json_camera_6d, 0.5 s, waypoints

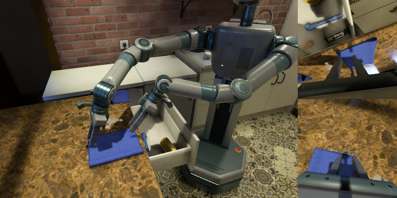R -267 192 829, -34 85 40, -39 -51 77, 42. L -81 132 866, -57 77 30, 11 43 -90, 44. Camera 859, -1 -84 -55
{"right": {"position": [-0.267, 0.192, 0.829], "rotation": [-0.860, -0.105, -0.500, -0.385, -0.511, 0.769], "gripper": 0.042}, "left": {"position": [-0.081, 0.132, 0.866], "rotation": [0.817, 0.474, 0.329, 0.110, 0.431, -0.896], "gripper": 0.044}}

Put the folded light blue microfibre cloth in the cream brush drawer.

{"right": {"position": [-0.267, 0.192, 0.829], "rotation": [-0.860, -0.105, -0.500, -0.385, -0.511, 0.768], "gripper": 0.042}, "left": {"position": [-0.081, 0.151, 0.879], "rotation": [0.757, 0.343, 0.556, 0.326, 0.538, -0.777], "gripper": 0.044}}
